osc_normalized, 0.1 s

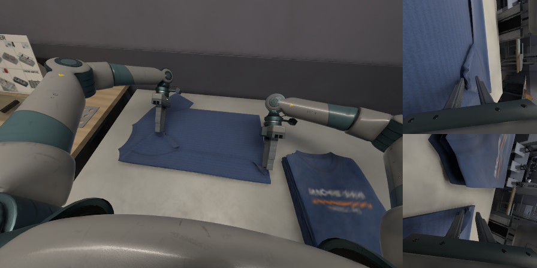R 388 -230 39, -79 1 -61, -61 0 79, 34. L 507 277 39, -76 0 -65, -65 0 76, 34. Base. Camera 129 10 572, 58 8 -81, 14 -99 0

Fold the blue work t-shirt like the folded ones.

[0.024, 0.003, 0.014, 0.000, 0.000, 0.000, 0.37, 0.024, -0.001, 0.015, 0.000, 0.000, 0.000, 0.37, 0.000, 0.000, 0.000]
